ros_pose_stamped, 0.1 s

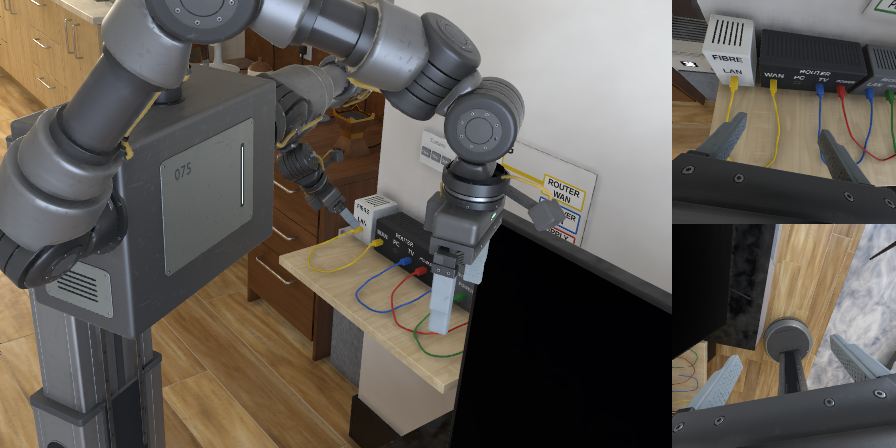R 522 -76 1331, 0 0 -100, 0 -100 0, 110. L 13 723 956, 38 52 -77, 81 -59 0, 89. Base. Camera 700 -788 1781, -38 81 -46, 89 45 6
right_pose: {position: {x: 0.5216, y: -0.0756, z: 1.3312}, orientation: {x: 1.000, y: 0.000, z: 0.000, w: 0.001}}
right_gripper: {position: 0.1100}
left_pose: {position: {x: 0.0134, y: 0.7228, z: 0.9560}, orientation: {x: -0.838, y: -0.425, z: -0.306, w: 0.153}}
left_gripper: {position: 0.0893}
base: {forward: 0.0000, left: 0.0000, turn_left: 0.000}

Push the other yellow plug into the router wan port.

right_pose: {position: {x: 0.5214, y: -0.0761, z: 1.3315}, orientation: {x: 1.000, y: 0.000, z: 0.001, w: 0.000}}
left_pose: {position: {x: 0.0112, y: 0.7170, z: 0.9596}, orientation: {x: -0.838, y: -0.420, z: -0.311, w: 0.156}}
